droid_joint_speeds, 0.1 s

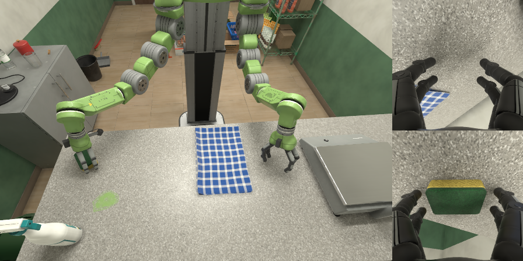R joints 35 63 -2 50 136 117 69, 633 -605 32, 18 -23 -96, 80 60 0, 123, tips 18 -69 146, 18 70 147, -18 69 146, -18 -69 147. L joints 2 36 32 53 137 122 -5, 730 219 56, 39 2 -92, 71 63 32, 74, tips 19 45 147, 18 -45 147, -18 -45 147, -18 45 147. Torso joints 646. Camera 1028 -150 741, -58 5 -81, 8 100 0

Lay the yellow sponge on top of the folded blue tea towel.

[0.00, 0.00, -0.01, -0.01, 0.02, -0.04, 0.03, 0.03, 0.000, 0.000, 0.000, 0.000, 0.000, 0.000, 0.000, 0.000, 0.000, 0.000, 0.000, 0.000, 0.00, 0.00, 0.00, 0.00, 0.00, 0.00, 0.00, 0.41, 0.000, 0.000, 0.000, 0.000, 0.000, 0.000, 0.000, 0.000, 0.000, 0.000, 0.000, 0.000, 0.000]
